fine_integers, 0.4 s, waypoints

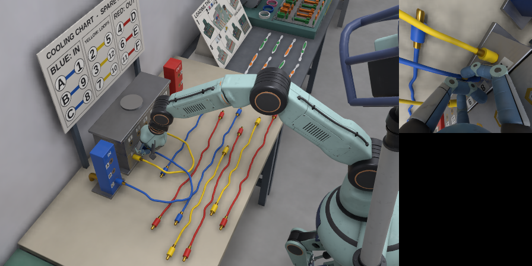R 678 92 908, 36 -2 -93, 93 -6 36, 18, tips 0 28 101, 10 -6 129, -10 -5 129. Base. Camera 89 896 2014, 30 -63 -72, -91 -42 -1
67823,9156,90784,20851,19451,3608,1809,0,2843,10142,977,-613,12895,-990,-516,12894,0,0,0

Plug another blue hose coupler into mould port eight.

67654,9141,90644,20868,19424,3640,309,0,2845,10219,-415,-105,12240,363,-44,12361,-13,16,0
